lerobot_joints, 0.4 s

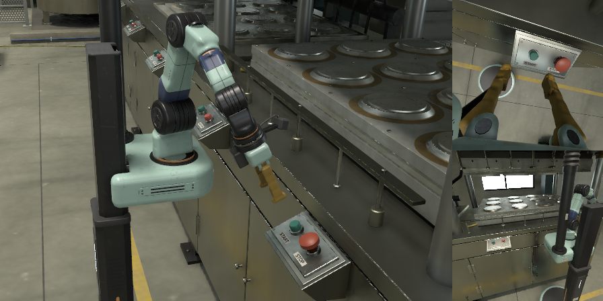R joints 74 8 121 34 48 -96, 221 -229 990, 43 -1 -90, 0 -100 1, 59. Torso joints 726. Camera -204 -1202 1537, 29 87 -40, 95 -30 3
{"j1.pos": 73.9, "j2.pos": 8.3, "j3.pos": 121.2, "j4.pos": 33.6, "j5.pos": 47.7, "j6.pos": -96.2, "grip.pos": 59, "t1.pos": 725.6}

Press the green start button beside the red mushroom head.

{"j1.pos": 80.7, "j2.pos": -1.0, "j3.pos": 121.8, "j4.pos": 29.5, "j5.pos": 58.5, "j6.pos": -96.4, "grip.pos": 100, "t1.pos": 725.6}
